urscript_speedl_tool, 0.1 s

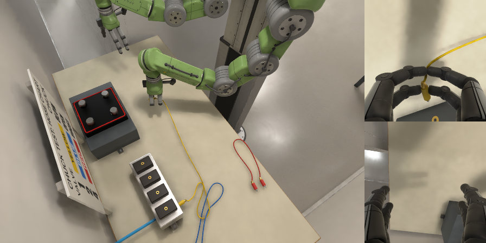R -311 709 860, 0 100 0, 65 0 -76, 126, tips 18 -74 147, 18 74 147, -18 74 147, -18 -74 147. L -107 830 603, 0 100 0, 7 0 -100, 0, tips 19 9 131, 18 -5 131, -18 -13 130, -18 13 130. Base. Camera 895, 1 86 51, 100 -1 0

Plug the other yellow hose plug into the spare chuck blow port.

speedl(in_tool([0.000, 0.000, 0.000, 0.00, 0.00, 0.00]), a=5) # right
rq_move(0) # right
set_thumb([0.000, 0.000, 0.000]) # right
set_index([0.000, 0.000, 0.000]) # right
set_middle([0.000, 0.000, 0.000]) # right
set_ring([0.000, 0.000, 0.000]) # right
speedl(in_tool([-0.070, -0.072, 0.012, 0.00, 0.01, -0.28]), a=5) # left
rq_move(255) # left
set_thumb([0.000, 0.000, 0.000]) # left
set_index([0.000, 0.000, 0.000]) # left
set_middle([0.000, 0.000, 0.000]) # left
set_ring([0.000, 0.000, 0.000]) # left
set_base([0.000, 0.000, 0.00])
